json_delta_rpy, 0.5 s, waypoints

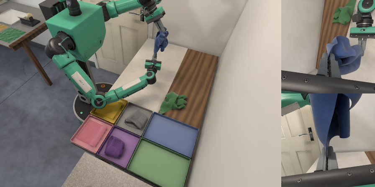R 562 145 231, -24 96 14, 97 24 0, 2. L 606 107 460, 57 0 -82, -82 0 -57, 4. Base. Camera 876 -777 1013, -26 56 -79, 91 42 0

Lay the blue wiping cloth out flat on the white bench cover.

{"right": {"position": {"x": -1.2, "y": -30.8, "z": 14.7}, "rotation": {"roll": -9.3, "pitch": -1.9, "yaw": -1.9}, "grip": 0.00}, "left": {"position": {"x": -2.0, "y": 14.4, "z": -7.1}, "rotation": {"roll": -1.6, "pitch": -0.1, "yaw": -1.0}, "grip": 0.05}, "base": {"forward": 0.1, "left": 0.2, "turn_left": 0.0}}
